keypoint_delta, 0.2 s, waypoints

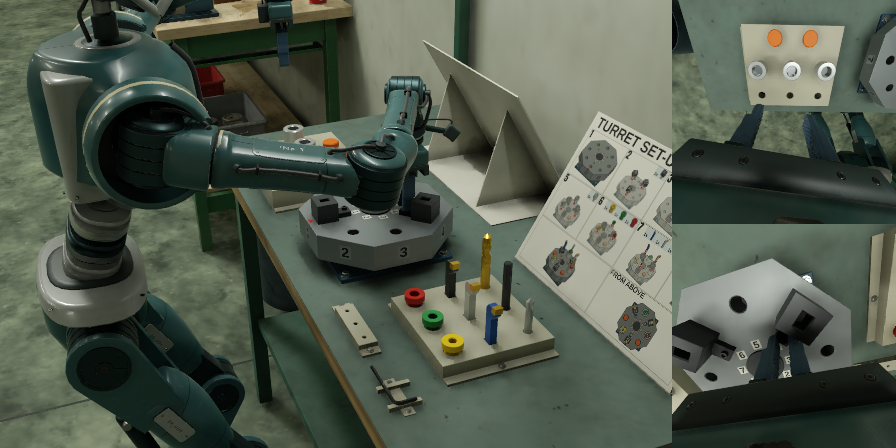R 100 693 1367, 0 100 0, 29 0 -96, 14. L -134 516 1723, 0 100 0, 12 0 -99, 54. Base. Camera 798, -2 47 88, 100 4 0

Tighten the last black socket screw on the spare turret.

R500500500486500492514500508 L500501500500499499501499500 B499500500
